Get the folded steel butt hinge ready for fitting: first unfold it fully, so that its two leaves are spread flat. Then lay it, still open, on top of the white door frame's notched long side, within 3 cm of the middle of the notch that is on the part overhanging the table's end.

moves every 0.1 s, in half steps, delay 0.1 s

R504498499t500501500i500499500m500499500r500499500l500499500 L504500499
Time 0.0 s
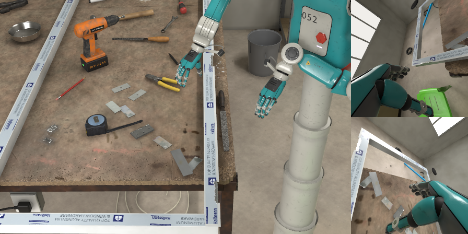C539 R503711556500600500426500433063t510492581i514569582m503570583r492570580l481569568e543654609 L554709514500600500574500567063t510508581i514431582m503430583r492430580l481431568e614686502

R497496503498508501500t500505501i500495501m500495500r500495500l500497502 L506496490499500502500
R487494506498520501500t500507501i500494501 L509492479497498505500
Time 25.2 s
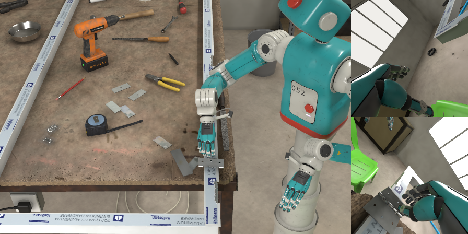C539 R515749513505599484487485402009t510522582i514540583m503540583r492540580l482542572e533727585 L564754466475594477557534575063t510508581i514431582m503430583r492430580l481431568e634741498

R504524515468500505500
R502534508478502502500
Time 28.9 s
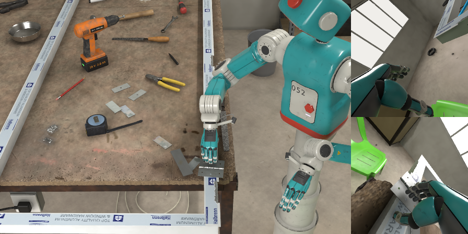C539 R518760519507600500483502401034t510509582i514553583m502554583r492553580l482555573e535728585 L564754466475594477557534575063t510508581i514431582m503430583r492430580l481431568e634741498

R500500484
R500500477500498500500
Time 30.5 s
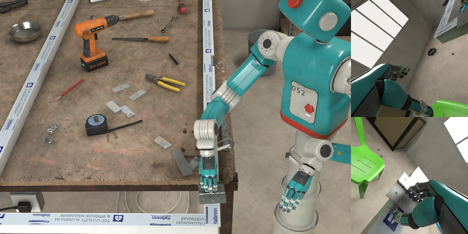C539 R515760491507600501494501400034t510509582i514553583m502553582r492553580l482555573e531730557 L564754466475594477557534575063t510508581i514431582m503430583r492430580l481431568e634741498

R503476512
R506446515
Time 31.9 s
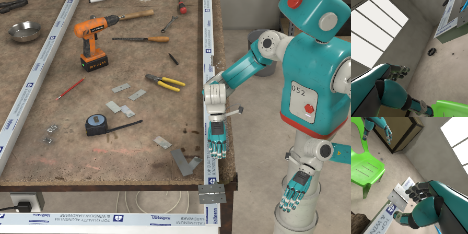C539 R522736501507600501494501400034t510509582i514553583m502553582r492553580l482555573e526726564 L564754466475594477557534575063t510508581i514431582m503430583r492430580l481431568e634741498

hold
hold
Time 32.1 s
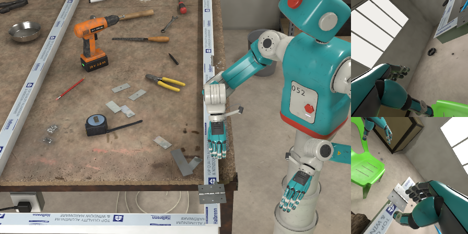C539 R522736501507600501494501400034t510509582i514553583m502553582r492553580l482555573e526726564 L564754466475594477557534575063t510508581i514431582m503430583r492430580l481431568e634741498

done
